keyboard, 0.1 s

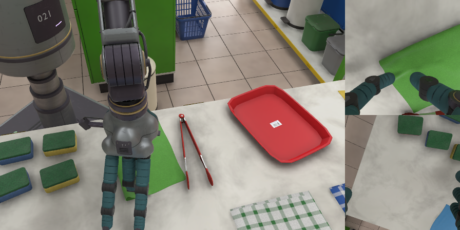R -495 521 302, 0 100 0, 79 0 62, 202, tips 0 -119 232, 37 116 235, 0 116 235, -37 116 235. L -95 740 490, 0 100 -5, 12 5 99, 29, tips 0 30 232, 37 -163 208, 0 -27 235, -37 -158 212. Camera 797, 0 72 69, 100 0 0

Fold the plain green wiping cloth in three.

L> d1 w3 e8
